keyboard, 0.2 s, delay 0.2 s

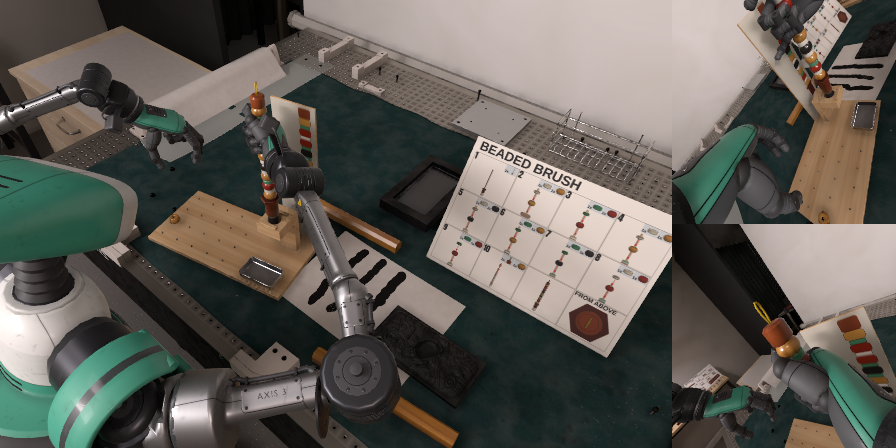R -196 563 780, -88 27 39, 39 -7 92, 0, tips 53 84 80, 21 46 76, 6 39 66, -10 34 62, -28 89 109. L -344 673 844, 0 100 0, -93 0 -36, 56, tips 15 -11 124, 24 -82 125, 6 -82 125, -10 -40 66, -21 -39 59. Base. Camera 1706, 0 72 70, 100 1 0

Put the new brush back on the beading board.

R> thumb 1 0 1 ring -1 0 0 L> x1
